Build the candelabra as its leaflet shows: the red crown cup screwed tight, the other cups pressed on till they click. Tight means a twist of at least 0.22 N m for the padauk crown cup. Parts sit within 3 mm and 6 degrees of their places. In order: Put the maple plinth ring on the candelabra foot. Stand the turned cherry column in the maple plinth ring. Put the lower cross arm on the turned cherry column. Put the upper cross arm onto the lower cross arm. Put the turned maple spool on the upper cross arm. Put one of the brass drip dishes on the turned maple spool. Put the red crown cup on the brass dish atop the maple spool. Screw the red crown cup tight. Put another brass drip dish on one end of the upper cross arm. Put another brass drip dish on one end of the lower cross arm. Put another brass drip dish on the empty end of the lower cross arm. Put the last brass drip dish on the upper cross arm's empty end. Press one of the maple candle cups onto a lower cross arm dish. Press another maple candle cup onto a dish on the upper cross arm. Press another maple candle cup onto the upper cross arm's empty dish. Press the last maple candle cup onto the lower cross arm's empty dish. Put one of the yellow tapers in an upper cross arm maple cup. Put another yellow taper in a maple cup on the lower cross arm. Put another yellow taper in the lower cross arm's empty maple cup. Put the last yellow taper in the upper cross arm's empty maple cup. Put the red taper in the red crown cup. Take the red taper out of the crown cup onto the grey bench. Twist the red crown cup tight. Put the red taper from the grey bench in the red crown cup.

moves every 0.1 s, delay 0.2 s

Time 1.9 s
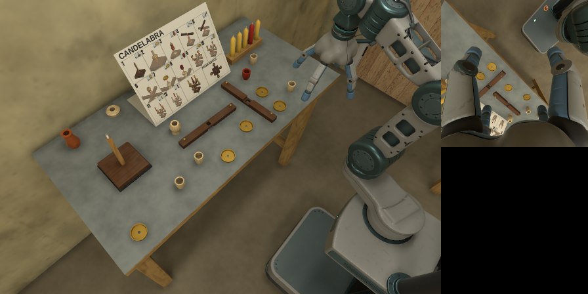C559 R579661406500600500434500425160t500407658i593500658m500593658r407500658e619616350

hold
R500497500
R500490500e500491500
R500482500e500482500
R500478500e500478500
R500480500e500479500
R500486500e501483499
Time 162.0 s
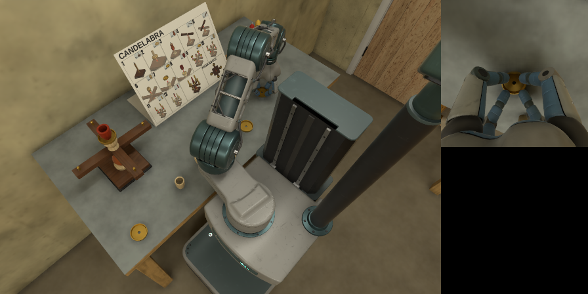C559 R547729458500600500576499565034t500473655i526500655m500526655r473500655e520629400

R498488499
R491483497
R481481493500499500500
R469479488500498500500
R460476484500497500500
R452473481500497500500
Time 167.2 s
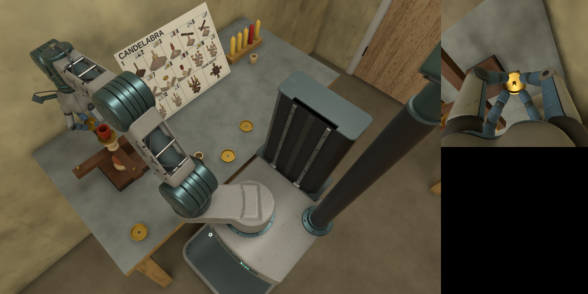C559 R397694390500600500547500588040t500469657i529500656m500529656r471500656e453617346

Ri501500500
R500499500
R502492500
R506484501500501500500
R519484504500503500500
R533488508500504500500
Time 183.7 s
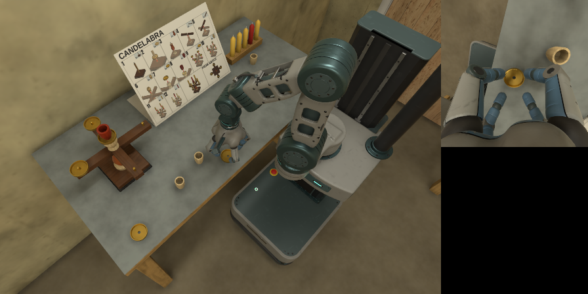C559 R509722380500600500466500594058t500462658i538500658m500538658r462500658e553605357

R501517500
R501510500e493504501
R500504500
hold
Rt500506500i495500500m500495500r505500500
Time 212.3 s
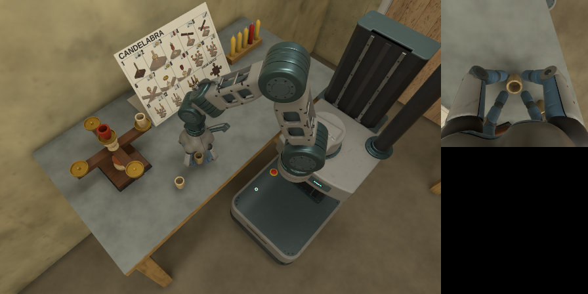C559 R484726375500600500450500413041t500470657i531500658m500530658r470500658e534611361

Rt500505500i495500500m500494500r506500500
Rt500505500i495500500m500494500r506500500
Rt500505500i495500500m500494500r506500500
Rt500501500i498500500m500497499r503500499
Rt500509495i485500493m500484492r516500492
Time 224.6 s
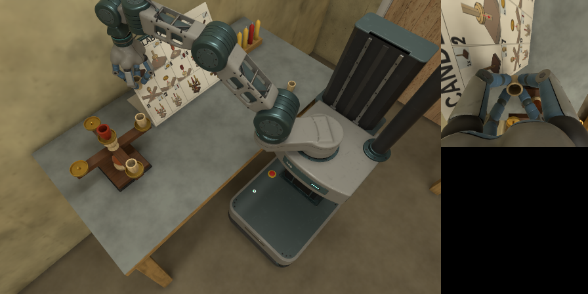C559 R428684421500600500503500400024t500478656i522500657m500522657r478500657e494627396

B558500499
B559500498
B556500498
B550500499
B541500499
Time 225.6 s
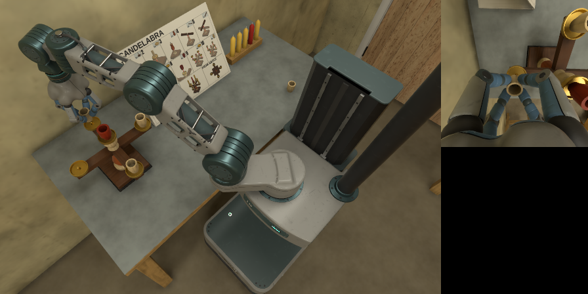C559 R395684391500600500502500400024t500478656i522500657m500522657r478500657e462628365

hold
hold
hold
Rt500521489i466501477m499464476r535501477
hold
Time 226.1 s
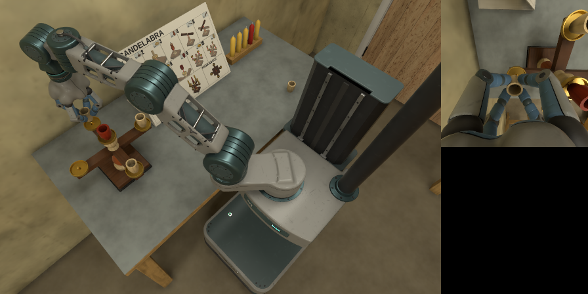C559 R396684391500600500502500400024t500478656i522500657m500522657r478500657e462627365

hold
R501500499
R502501497
R502502497i466501478m499464476r535501477
Ri466501478m499464476r535501477
R501501500i466501478m499464476r535501477
R500503499i466501478m499464476r535501477
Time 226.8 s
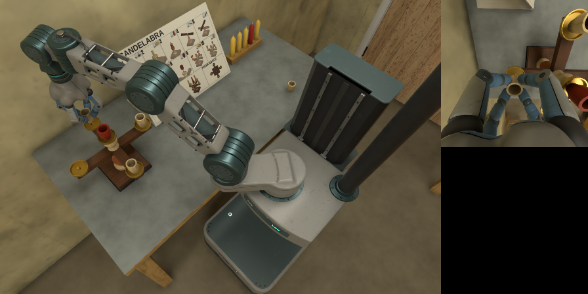C559 R396685390500600500502500400024t500478656i522500657m500522657r478500657e463627364

R500504499i466501477m499464475r535501476
R500505500i466501477m499464475r535501476e500499499
R501506501i466501478m499464476r535501477e501497500
R500506500i466501478m499464476r535501477
R500505499t500518490i469501479m498468478r532501478
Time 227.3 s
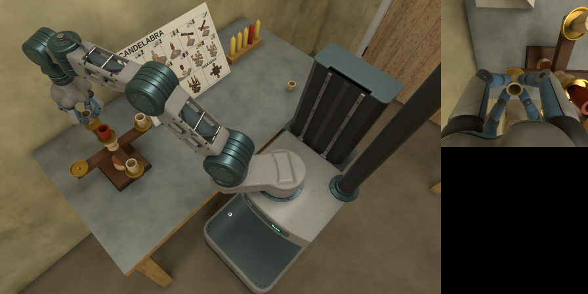C559 R397687390500600500502500400024t500478656i522500657m500522657r478500657e463626363

R500505500i469501479m498467478r533501478
R500505500i468501479m498467478r533501478
R500506499i468501479m498467478r533501478
R500506499t500520490i468501479m498467478r533501478
R500505500i468501479m498466478r533501478
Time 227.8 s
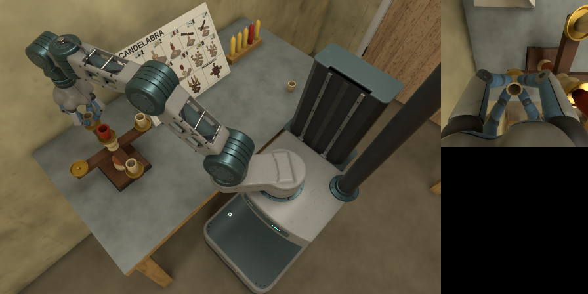C559 R397690390500600500502500400022t500479656i521500656m500520656r480500657e463626363

Ri467501478m498466477r534501477
Ri467501478m498466477r534501477
R499500500i467501478m498466477r534501477
Ri467501478m498465477r535501477
Ri467501478m498465477r535501477
R500500500i466501478m498465477r534501477
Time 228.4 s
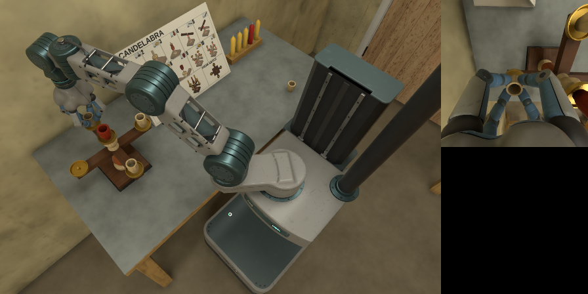C559 R396690390500600500502500400024t500478657i522500656m500521657r479500657e463626363

Ri467501478m498465477r534501477
Ri467501478m498465477r535501477
Ri467501478m498465477r535501477
R500499500i467501478m498465477r535501477
R500498500i467501478m498465477r535501477
Ri467501478m498465477
Rm498465477
Rm498465477
Rm498465477
Rm498465477
Rm498465477
Rt500514493i477500487m499476486r524500487
R500499500t500503499i494500498m500494498r506500498
R500500500t500498500i502500500m500502500r498500500
Rt500497500i503500500m500503500r497500500
R500497500t500494500i506500500m500507500r493500500
R501487500t500491500i509500500m500510500r490500500
R505477500500501500500t500493500i507500500m500508500r493500500
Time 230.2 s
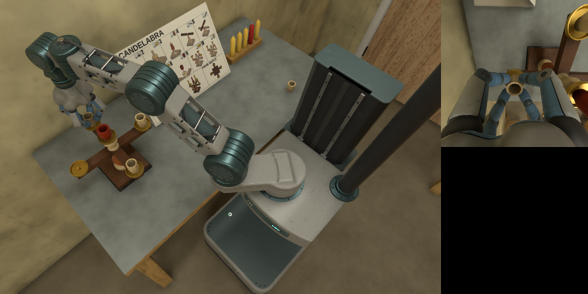C559 R396689390500600500502500400032t500474657i526500657m500525657r475500657e463626363

R515475503500503500500t500497500m500504500
R529478507500506500500
R544482510500508500500
R555485512500510500500i500500501
R560489513500512499500
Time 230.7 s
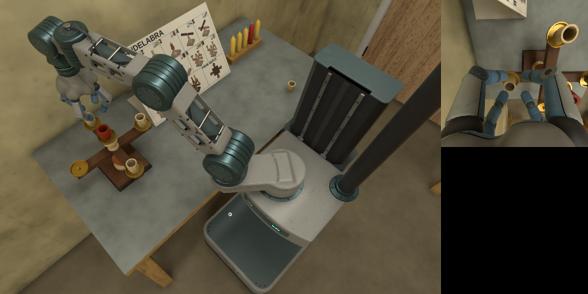C559 R408678393499600500495500400046t500468657i533500657m500533657r468500657e473618361

R562493514500512499500
R562496515500512499500
R562498516500513499500
R561501517500513499500
R561505517500513499500
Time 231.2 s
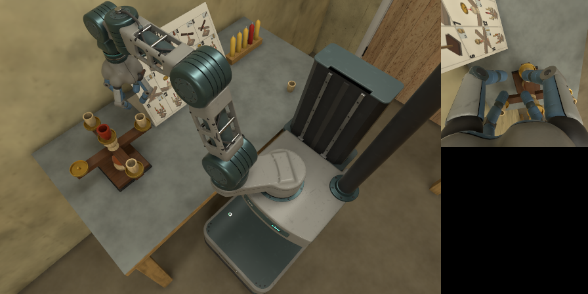C559 R440674400499600500473500404046t500468657i533500658m500533657r468500657e496607353

R560508518500513499500
R560511519499513498500
R558515520499513498500
R557518521500512499500
R556521523501512499500
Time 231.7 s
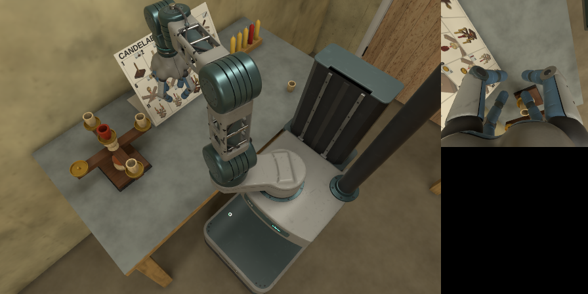C559 R472679410499600500451499413046t500468657i533500658m500533657r468500657e507605347

R555524524500511499500
R553525525500511499500
R553525526500511499500
R553524526500510499500
R553522527500509499500
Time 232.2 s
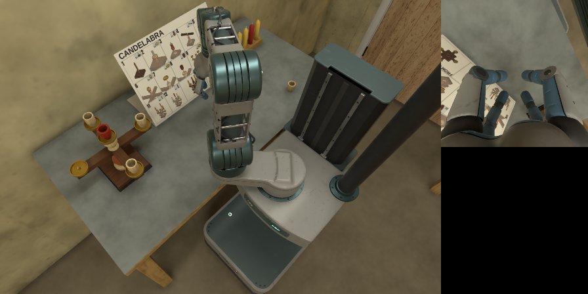C559 R500691423499600500434499425046t500468657i533500658m500533657r468500657e508605354

R554520528501509499500
R554518528501509499500
R555516528501508499500
R555515528501507499500
R555515528501507499500
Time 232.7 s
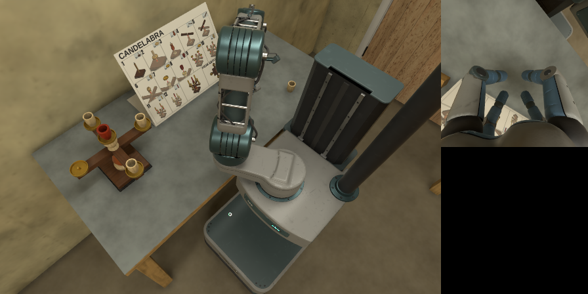C559 R529702437500600500423499436046t500468657i533500658m500533657r468500657e514606374

R555515527500506500500
R555515527500506500500
R555516527501506499500e531515538
R553516526501505499500e532518536
R550516524501504499500
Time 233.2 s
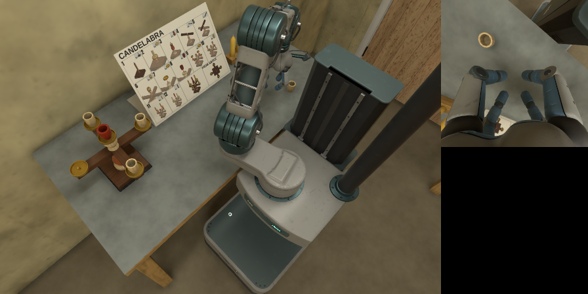C559 R558710452500600499416499446046t500468657i533500658m500533657r468500657e529611396

R542514521501503500500
R531510515501502500500
R515505507
R504501502
hold
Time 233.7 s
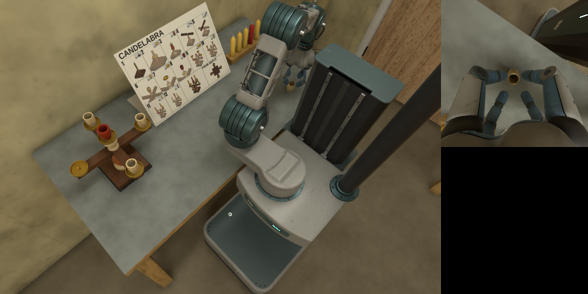C559 R578717461499600500414499450046t500468657i533500658m500533657r468500657e542618409

hold
hold
R499510500
R498520500
R499523500
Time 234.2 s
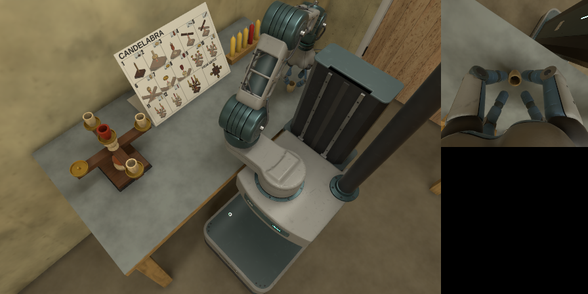C559 R577718461500600500414500450046t500468657i533500658m500533657r468500657e542618409

R500518500t500504501i494500500m500495500r505500500
R500510500
R499503500t500505500i494500500m500495500r505500500
Rt500506500i494500500m500495500r505500500
Rt500506500i494500500m500495500r505500500
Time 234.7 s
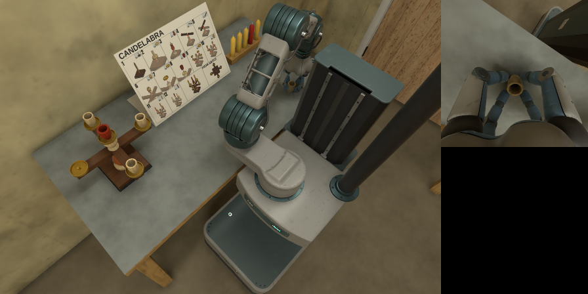C559 R577726462500600500414500450037t500472658i527500658m500528657r472500657e543621411

Rt500505500i494500500m500495500r505500500
Rt500506500i494500500m500495500r505500500
Rt500505497i492500496m500494497r507500497
Rt500514492i478500488m500480489r520500489
R500501500t500522487i467500478m500468480r532500480
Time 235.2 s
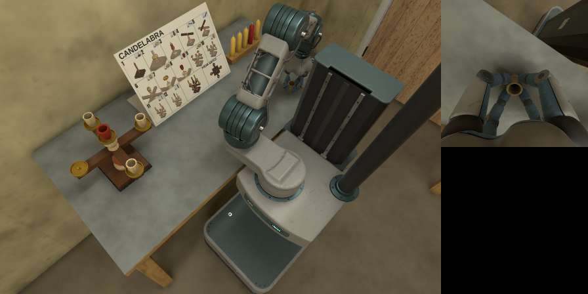C559 R577725461500600500414500450027t500478658i523500659m500524658r476500658e543621411

Rt500524486i464500476m500465477r535500477
Rt500523487m500466478
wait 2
R500498500
R499489499
R496478497500502500500
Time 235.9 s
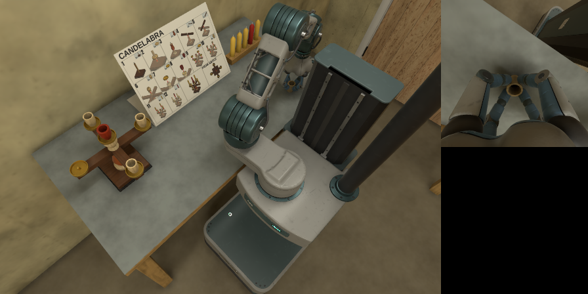C559 R577726461500600500414500450024t500479656i521500657m500522657r478500657e543621411

R487469490500507500500
R476464483500511500500
R466461477500515500500
R460461472499517500500
R456463468499519500500
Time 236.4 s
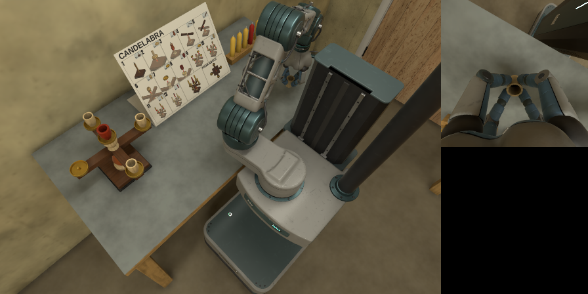C559 R570711456500600501408500460024t500479656i521500657m500522657r478500657e533613399

R453466467499520500500
R452471465499520501500
R451475464499520501500
R449479463499520501500
R448482462499520500500
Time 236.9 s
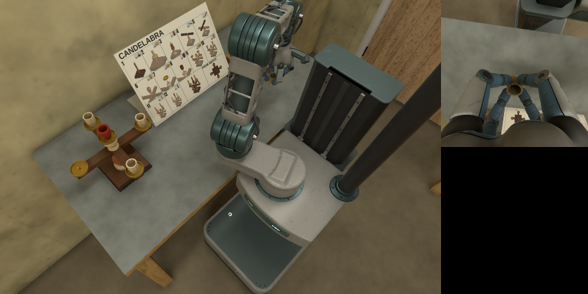C559 R546694439500600501400500494024t500479656i521500657m500522657r478500657e515606373

R448486461499519500500
R447489461499518501500
R447491460499518501500
R447492460499517501500
R447494460499516501500
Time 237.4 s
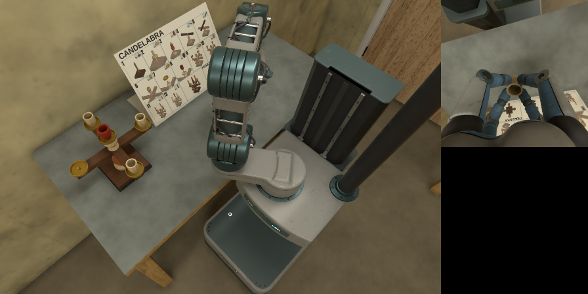C559 R518686419501600501404500529024t500479656i521500657m500522657r478500657e508605345

R447494460499515501500t500522488
R447495460499514501500
R448494460499513501500
R448494459499512501500
R448493459499511501500
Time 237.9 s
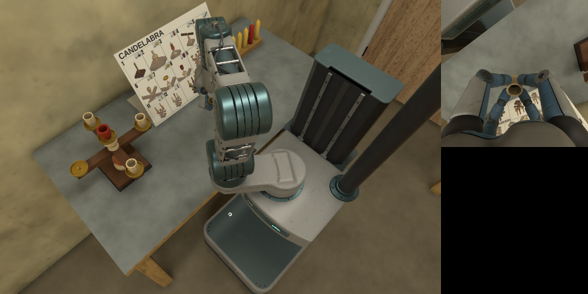C559 R491682397501600501416500555024t500479656i521500657m500522657r478500657e513606328

R448492459499511501500
R448492459499510501500
R448491459500509501500
R448491459500508501500
R447492460499508501500
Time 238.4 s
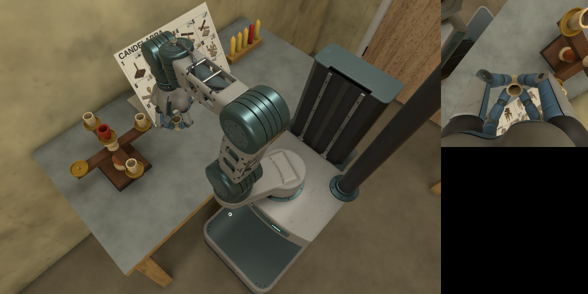C559 R464678375501600500429500570024t500479656i521500657m500523657r478500657e516605327

R445493462499507501500
R443495465500506501500
R441497468500506501500
R439502473499505501500
R437508480499505501500
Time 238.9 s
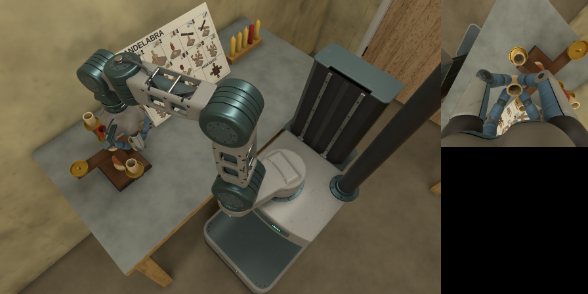C559 R435674355501600501439500579024t500479656i521500657m500523657r478500657e500607330

R437514488500504502500
R439519495500504502500
R449520501500503501500
R461519505500502501500t500521489i465501476m500465477r535501477
R479511504
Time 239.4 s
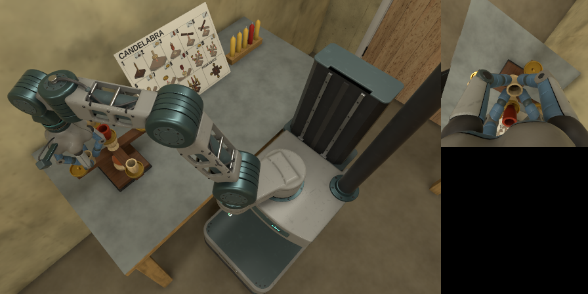C559 R404680347501600500446501584024t500479656i521500657m500523657r478500657e472619336

R493504501
hold
R499500500
R499500501500500501500
hold
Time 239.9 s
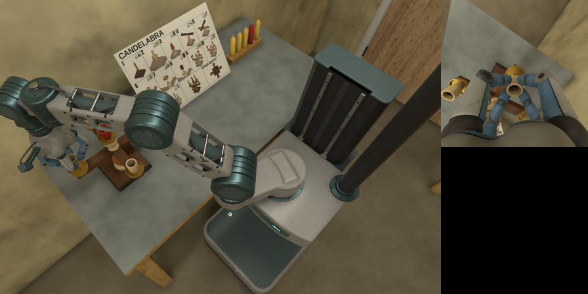C559 R396684348501600500447500585024t500479656i521500657m500523657r478500657e467622338

R500500500
hold
hold
hold
R499500500
R499500500i465501476r535501477
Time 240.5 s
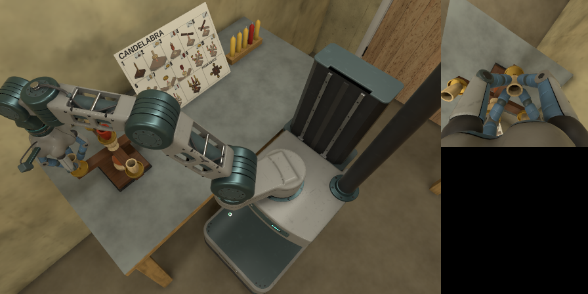C559 R396684348500600500447500585024t500479656i521500657m500523657r478500657e468622338

Ri465501476r535501477
Ri465501476r535501477
Rt500520489i465501476r535501477
R500501500i465501476r535501477
R501503501i465501476m499465477r535501476
R501505501i465501476m499465477r535501476
R501506500i465501476m499465477r535501477
R501506500i465501476m499465477r535501477
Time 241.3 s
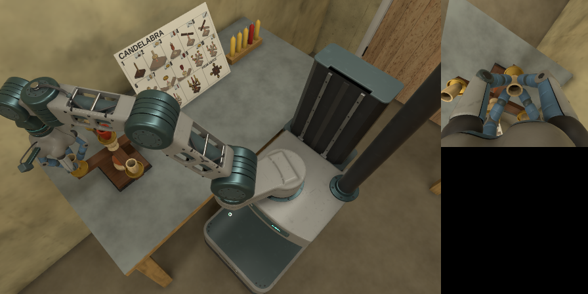C559 R396685349500600500447500585024t500479656i521500657m500523657r478500657e468622338

R500505500i465501476m499465477r535501477
R500505500i465501476m499465477r535501477
R500507499t500519491i467501478m499468479r533501478
R500509499t500519490i467501477m499468478r533501477
R499500500i466501477m499467478r533501477
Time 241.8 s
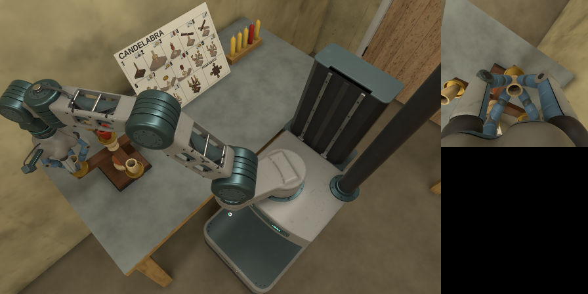C559 R396687349499600500447499585021t500480656i519500656m500521656r479500656e468622337

Rt500522487i467500478m500468479r533500479
hold
hold
hold
hold
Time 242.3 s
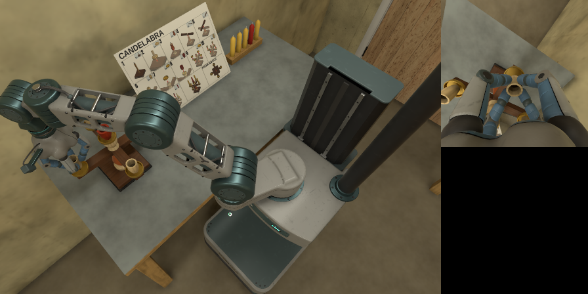C559 R396687349500600500447500585023t500479656i520500657m500522656r478500657e468622338

R500500499
R500501499
R500502499
R500503500
R500503500
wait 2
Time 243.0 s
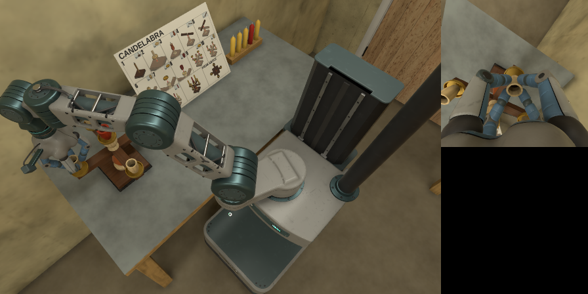C559 R396687349499600500447499585024t500479656i521500657m500522656r478500657e468622338

R500501500
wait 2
R501500499
hold
R501502500
R500503500
hold
R500503500
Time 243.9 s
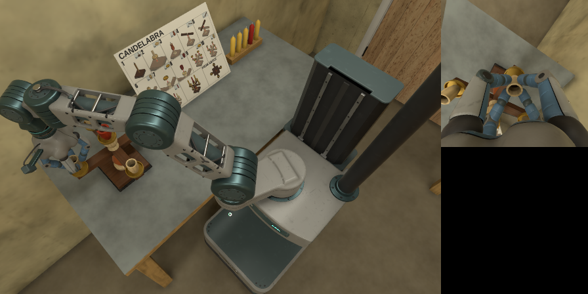C559 R396687349499600500447499585024t500479656i521500657m500522656r478500657e468622337

R500502500
R499501499
hold
R498500499
R498500500r535501477
R498501501
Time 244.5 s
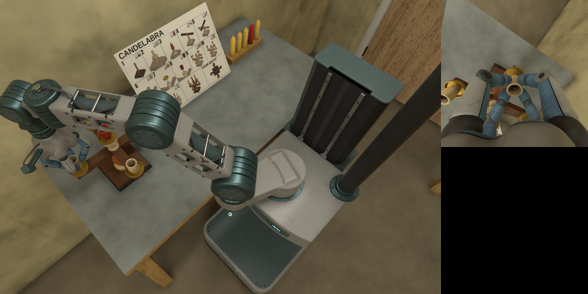C559 R396687348500600500447500585024t500479656i521500657m500522656r478500657e467622337

R500502502t500520489r532501479
R500503500
R500504500
hold
R500502500
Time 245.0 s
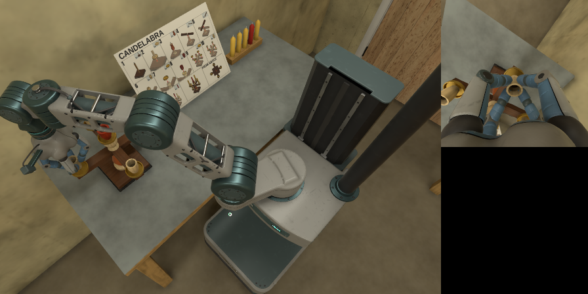C559 R396688348500600500447500585022t500480656i520500657m500521656r479500656e467622338

R500502500
R499503500500500499500
R500504500i466501477r534501477
R500505500
R500505500499500500500
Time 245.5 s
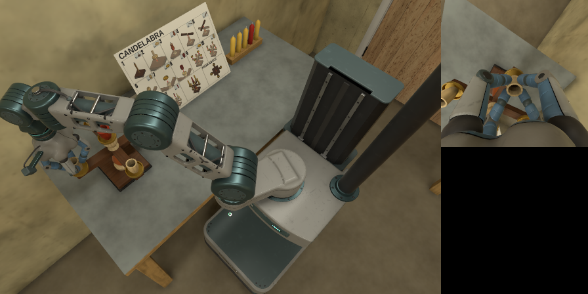C559 R396689348501600500447501585024t500479656i521500657m500522656r478500657e467623338

R500505501
R500505501
R500506500501500500500
hold
R500506500501501500500
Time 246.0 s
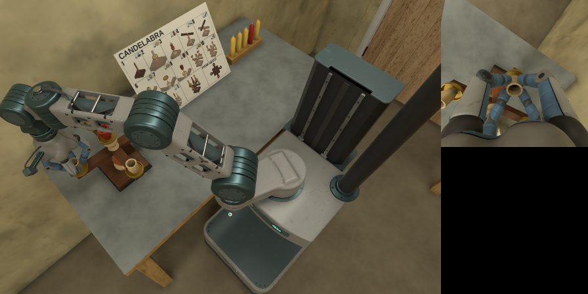C559 R396690348500600500447500585024t500479656i521500657m500522656r478500657e467623338

hold
hold
R500505500
R499500500500500500500
hold
hold
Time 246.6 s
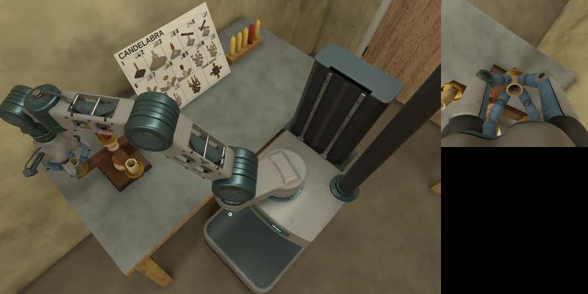C559 R396690348500600501448499585024t500479656i521500657m500522656r478500657e467623337

hold
hold
R500499500
R500498500
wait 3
R500499500t500512494i481501490m500482491r519501490
R500500500500499500500t500499500i501500500m500499500r501500500
Rt500498500i502500500m500502500r498500500
R500498500t500496500i504500500m500504500r496500500
R500488500499500500500t500492500i509500500m500509500r492500500
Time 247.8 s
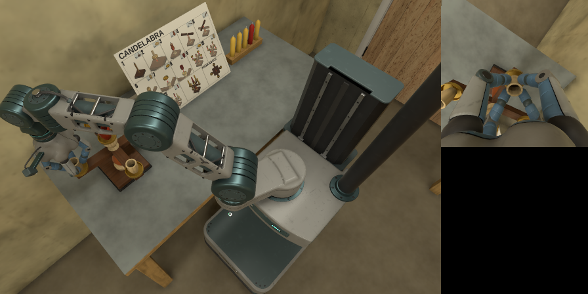C559 R396689348500600501447499585028t500477657i523500657m500524657r476500657e467622337

R500476502t500491500i509500500m500509500r491500500
R503470508500501500500m500505500r495500500
R506470514500503499500i503500500
R508469518500503499500t500499501e506486525
R514465527500504500500e512482537
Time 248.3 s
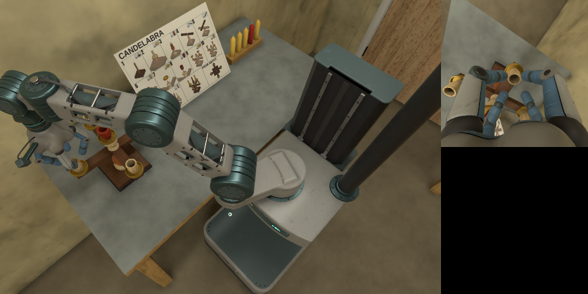C559 R397678351500600500449500586046t500467657i532500657m500533657r468500657e468621340

R521462539500505500500e516485534
R527463543499505500500e517489525
R529467543499505500500
R532473547500506499500
R535479551500507499500
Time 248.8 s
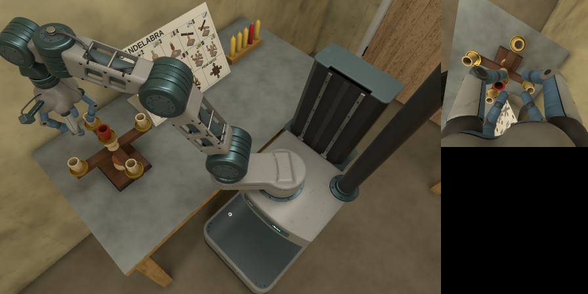C559 R408659370499600500456500590046t500467658i533500657m500533657r468500657e476614355

R537484550500507499500
R539488550500507499500
R540491550500507499500
R540494550500507500500t500506500i495500500m500496500r505500500
R540497549501507500500
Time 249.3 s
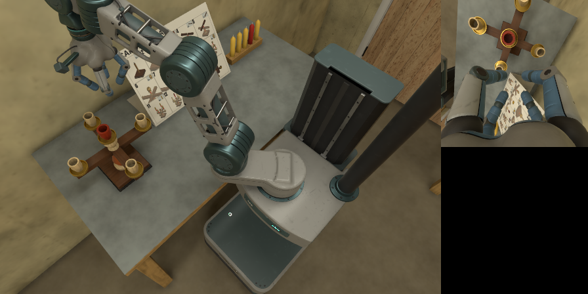C559 R427651397500600500468500595046t500467658i533500657m500533657r468500657e488609365

R540499549501507499500i495500500m500496500
R541501549500507499500i499500500m500500501r501500500
R541503549500507499500t500506498i492500497m500492498r508500497
R542504549500507500500t500501500i499500500m500498500r501500500
R542506548500507500500
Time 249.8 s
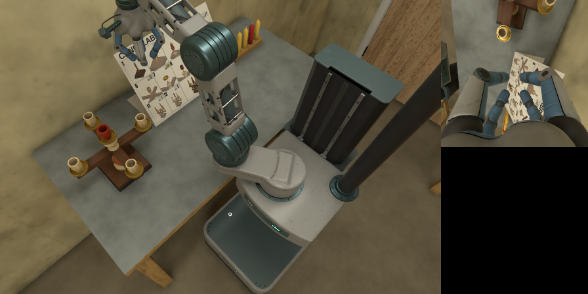C559 R449650423500600500480500598035t500474657i527500657m500528657r473500657e497608375

R542508548501507500500m500501501
R542510548501506499500r499500501
R542511547500506499500
R542513547500506500500
R542515546501506500500
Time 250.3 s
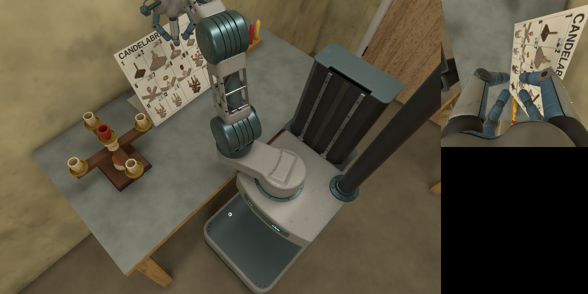C559 R471655449500600499492501600033t500474658i526500657m500526657r474500657e504609388

R541516546501506500500
R541518546500506500500
R540521546500506500500
R538524545501505500500
R537527544501505500500e521510536
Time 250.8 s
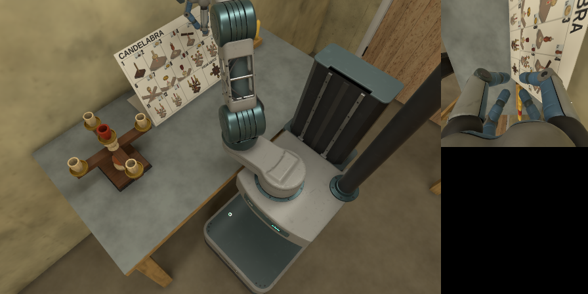C559 R493664474500600499503501600033t500474658i526500657m500526657r474500658e510613406

R535531543501505500500e528510537
R533534543501504500500e525514537
R528538541501504500500
R521541537501503500500
R515539530501502500500
